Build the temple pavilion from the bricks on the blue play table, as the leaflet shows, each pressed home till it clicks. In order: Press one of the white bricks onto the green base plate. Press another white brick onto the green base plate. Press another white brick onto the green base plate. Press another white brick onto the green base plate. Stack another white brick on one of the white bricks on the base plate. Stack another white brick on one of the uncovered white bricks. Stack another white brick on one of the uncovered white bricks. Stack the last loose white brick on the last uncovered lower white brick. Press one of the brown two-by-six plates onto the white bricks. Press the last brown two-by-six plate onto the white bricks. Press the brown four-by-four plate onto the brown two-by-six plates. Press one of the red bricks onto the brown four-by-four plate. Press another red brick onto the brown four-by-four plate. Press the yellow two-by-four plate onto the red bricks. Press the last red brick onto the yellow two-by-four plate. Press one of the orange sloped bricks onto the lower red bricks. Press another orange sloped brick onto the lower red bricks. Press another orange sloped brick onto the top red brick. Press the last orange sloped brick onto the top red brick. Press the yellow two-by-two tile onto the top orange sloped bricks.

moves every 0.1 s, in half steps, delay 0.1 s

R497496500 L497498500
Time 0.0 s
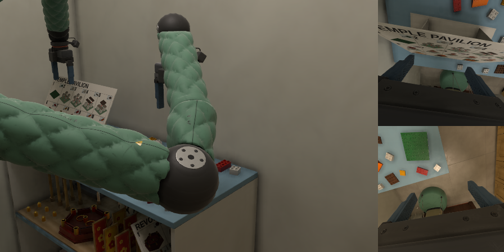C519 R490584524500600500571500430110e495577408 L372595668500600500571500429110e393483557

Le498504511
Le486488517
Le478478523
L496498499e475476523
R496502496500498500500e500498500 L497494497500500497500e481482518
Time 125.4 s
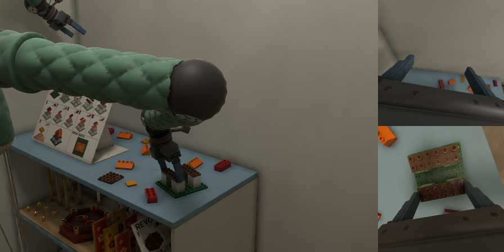C519 R486649560521597514555500417095e501547440 L378553721565564542565482426110e359427612

R499500499
R497498500500500500500
R497494500
R497482500
R494468500
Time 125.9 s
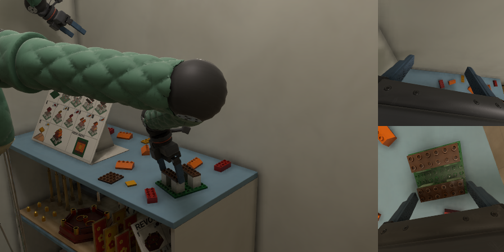C519 R486650560521597514555500417106e501547440 L378553721565564542565482426110e359427612

R479456507499496501500e506482508
R456456516496490504476e513484524
R427470529493484507500e525494552
R404490535493482510500e531504575
R392504540492478511500e537506594
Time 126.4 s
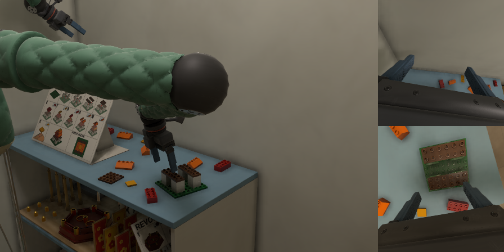C519 R478641563517598513560500420082e503544443 L378553721565564542565482426110e359427612

R387510538489478511500e537510611
R387514538489476511500e534514620
R387516538489478511500e531514625
R396518535490478510500
R401518532490480507500
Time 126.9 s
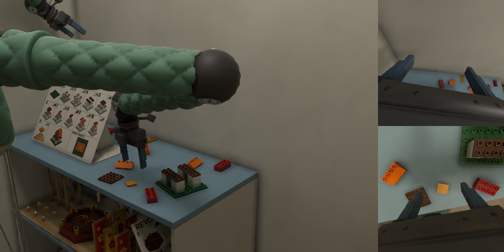C519 R451644573506600506574500433082e511547470 L378553721565564542565482426110e359428612

R418518527492484506500
R435516521494488506500
R459516513
R476512507499498501500
R489506503
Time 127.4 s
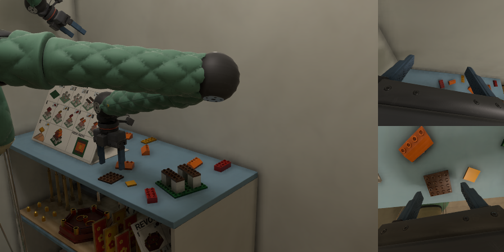C519 R432649579501600500582500443082e513553493 L378553721565564542565482426110e359427611

hold
hold
R497498500
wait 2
R499498499
R499500499
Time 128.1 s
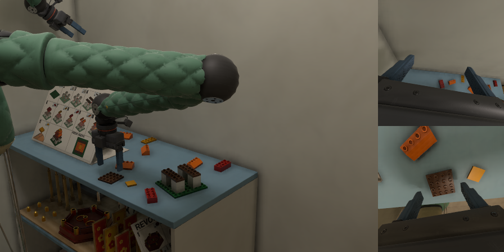C519 R431651580500600500582500443082e513554495 L378553721565564542565482426110e359427611

hold
hold
hold
R497510500e500502506
R497524500e500508508
R496536499
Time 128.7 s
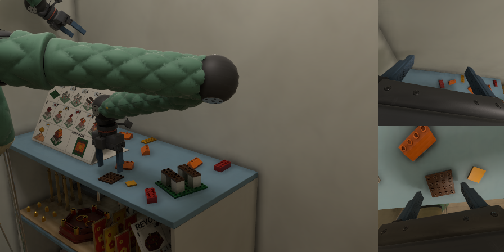C519 R431652579500600500582500443082e513554495 L378553721565564542565482426110e359427611

R497540497
R499534499
R499524499
R497510500
hold
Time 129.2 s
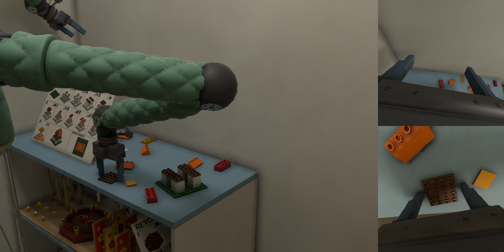C519 R431661579500600500582500443082e513559497 L378553721565564542565482426110e359427611

hold
R497498500500500500460
R497498500500500500460
R497498500500500500460
R499498499500500500460
R499498499500500500490
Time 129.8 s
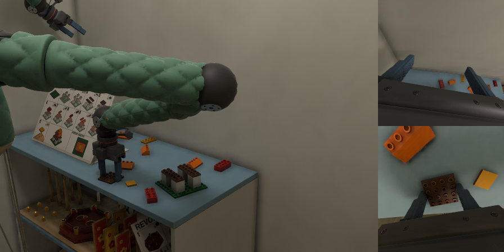C519 R431661579500600500582500443063e513559497 L378553721565564542565482426110e359427611

R497498500500500500490
R497498500500500500490
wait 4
R501484499
R508468497500502500500
R530454493500506500500
R554448488500512500500
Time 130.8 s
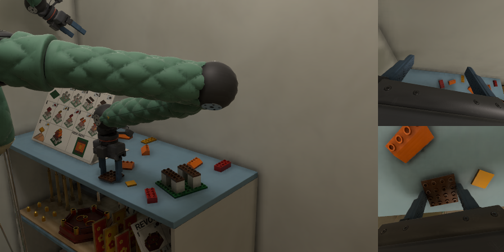C519 R432658579500600500582500443063e513558495 L378553721565564542565482426110e359427611

R575450481500516500500e497456417
R590456476499518499500e495454411
R600464475499518499500
R604468476499518499500
R604470476501518499500
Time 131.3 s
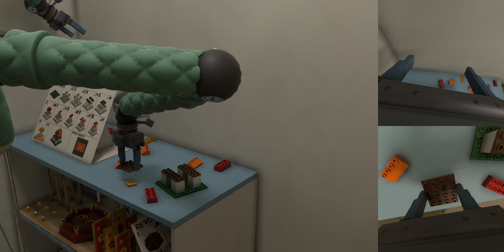C519 R452647574500600500574500433063e512547474 L378553721565564542565482426110e359427611

R603470475501518499500
R603470475500520500500e481482431
R600476475499520499500e484482445
R593486476499516499500
R583496481499514499500
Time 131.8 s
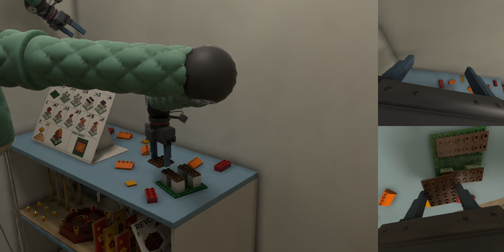C519 R478641568499600500562501421063e507542453 L378553721565564542565482426110e359427612

R558512487500510500500
R535524492
R515526496500502497500
R503518497
R496508499
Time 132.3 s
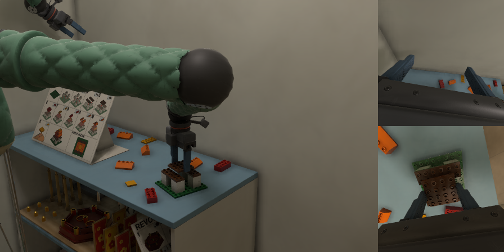C519 R493645565500600500556500417063e505543448 L378553721565564542565482426110e359428612

hold
hold
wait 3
R499496501
hold
hold
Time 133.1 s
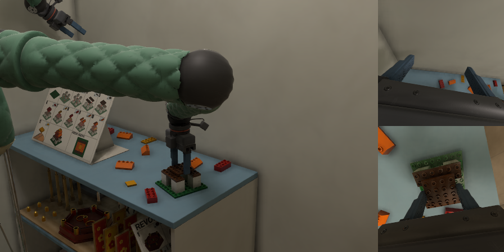C519 R492646565500600500555500417063e505544448 L378553721565564542565482426110e359428612

hold
R497498500
R497500500500502500500
R497504500
R497506500
R497512500
R499516499
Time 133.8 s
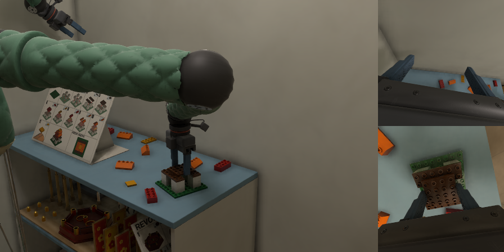C519 R492647565500600500555500416063e505544449 L378553721565564542565482426110e359428612

R499522499
R499526499
R497528497
R497526497
R497510500
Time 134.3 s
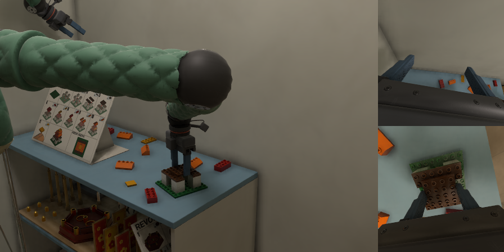C519 R492648565500600500555500416063e505545449 L378553721565564542565482426110e359428612

R497500500e504494510
R497498500e504494510
hold
R496498499
hold
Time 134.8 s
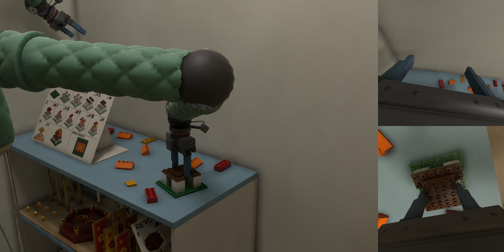C519 R493649565501600500555500416063e505544449 L378553721565564542565482426110e359428612

R496498499500500500514
R496498499500500500511
hold
hold
R497494500500500500508
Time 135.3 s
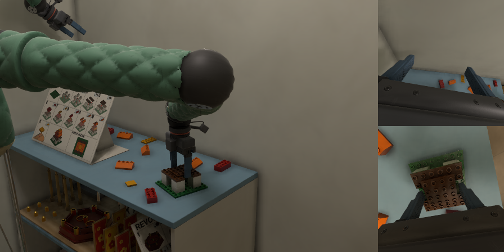C519 R492649565500600500555500416074e505544449 L378553721565564542565482426110e359428611

R497482500
R496466499
R486456489500506500500
R469458475500514500500
R447478454500522500500
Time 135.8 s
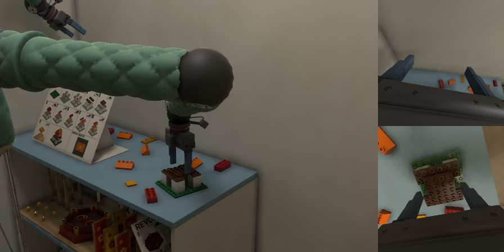C519 R491644564500600500554500416082e504543447 L378553721565564542565482426110e359428611

R428502439500528500500
R421522432500532500500e478512459
R427530437500530500500
R441528451500524500500
R454528461499518501500
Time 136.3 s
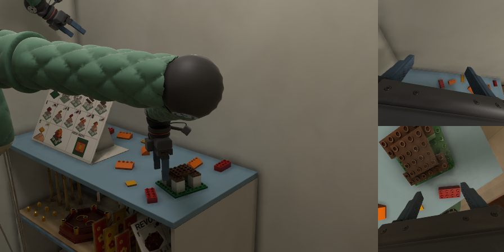C519 R476645550501600500532500405082e498544434 L378553721565564542565482426110e359427612

R469522475499512501500
R483518486500506500500
R491508494
hold
hold
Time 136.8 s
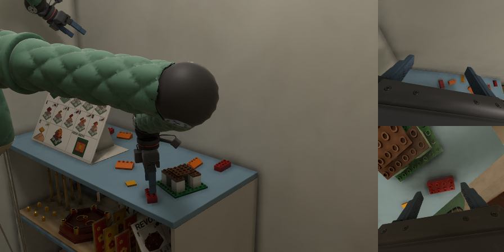C519 R469651544500600500523500403082e496547431 L378553721565564542565482426110e359428612

hold
R497510500
R497522500
R497534500500502500500
R497536500
R497530500
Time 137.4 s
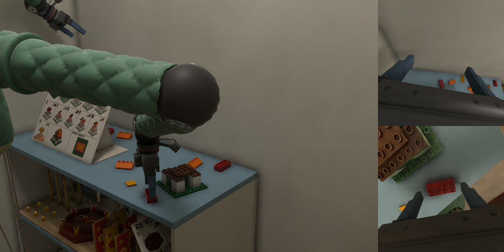C519 R469655544500600500523500403082e497548433 L378553721565564542565482426110e359428612

R497520500
hold
hold
hold
R497498500500500500460
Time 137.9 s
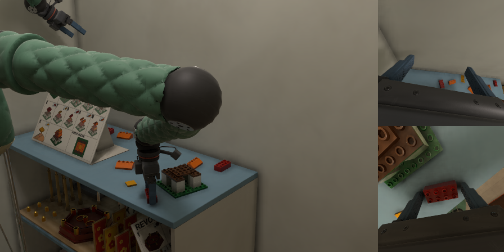C519 R469660544500600500522500403082e498550435 L378553721565564542565482426110e359427612

R497498500500500500460
R499498499500500500460
R499498499500500500460
R497496500500500500490
R497496500500500500490
R497498500500500500490
hold
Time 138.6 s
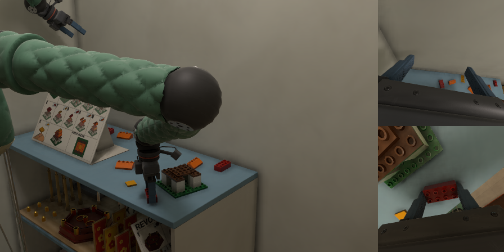C519 R469660544500600500522500402063e498550434 L378553721565564542565482426110e359427612

hold
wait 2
R497482500500498500500e503490506
R500464503500494500500
R513440513500486500500
R524426524500478500500
